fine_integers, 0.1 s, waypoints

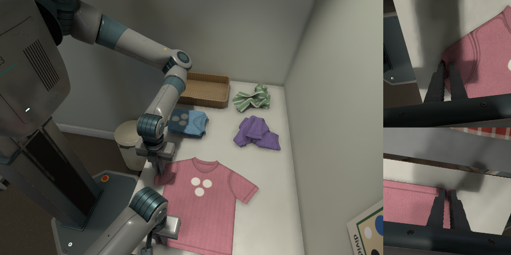R 492 -204 14, 0 0 -100, -100 -1 0, 11. L 411 36 14, 0 0 -100, 100 0 0, 11. Base. Camera 634 -385 772, -15 66 -74, 98 21 -1
49155,-20431,1442,-22328,22094,-53,1070,41094,3556,1445,22146,22249,-54,1075,0,0,0

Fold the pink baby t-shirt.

49659,-20494,1149,-22399,22034,15,770,41678,3592,1171,22103,22304,-40,775,31,10,-5
